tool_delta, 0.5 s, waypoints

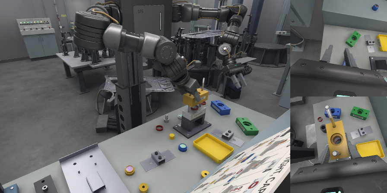R 203 350 690, 50 79 35, 58 -1 -81, 52. L 505 372 856, 32 71 -63, -89 0 -46, 37. Base. Camera 528, -1 45 89, 100 2 0

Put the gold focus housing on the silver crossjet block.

R478498524500500500490 L500500499
